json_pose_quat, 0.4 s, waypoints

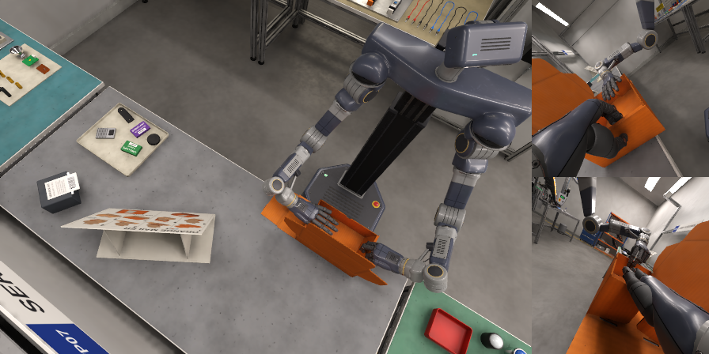R 464 -102 13, -12 46 -88, 8 89 45, 28, tips 50 105 74, 26 144 96, 4 154 102, -17 145 97, -40 122 86. L 487 130 60, -1 -31 -95, 2 95 -31, 11, tips 16 -42 122, 23 -69 125, 7 -69 124, -10 -41 60, -21 -41 54. Base. Camera 925 -118 1183, -39 -19 -90, -55 84 5
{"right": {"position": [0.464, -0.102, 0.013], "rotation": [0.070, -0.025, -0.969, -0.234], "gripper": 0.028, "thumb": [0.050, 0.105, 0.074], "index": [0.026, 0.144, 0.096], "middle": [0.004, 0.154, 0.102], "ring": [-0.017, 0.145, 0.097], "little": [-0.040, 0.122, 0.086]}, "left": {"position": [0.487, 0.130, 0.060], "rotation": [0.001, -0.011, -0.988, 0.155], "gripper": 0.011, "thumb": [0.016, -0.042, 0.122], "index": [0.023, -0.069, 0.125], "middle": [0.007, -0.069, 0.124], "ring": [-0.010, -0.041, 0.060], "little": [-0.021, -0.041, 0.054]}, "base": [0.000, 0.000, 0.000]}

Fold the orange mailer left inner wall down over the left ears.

{"right": {"position": [0.463, -0.102, 0.006], "rotation": [0.080, -0.027, -0.968, -0.237], "gripper": 0.029, "thumb": [0.051, 0.105, 0.075], "index": [0.027, 0.143, 0.097], "middle": [0.004, 0.153, 0.101], "little": [-0.041, 0.122, 0.086]}, "left": {"position": [0.487, 0.127, 0.058], "rotation": [-0.002, -0.012, -1.000, -0.026], "gripper": 0.000, "thumb": [0.019, -0.066, 0.110], "index": [0.023, -0.057, 0.121], "middle": [0.006, -0.058, 0.121], "ring": [-0.010, -0.042, 0.059]}}
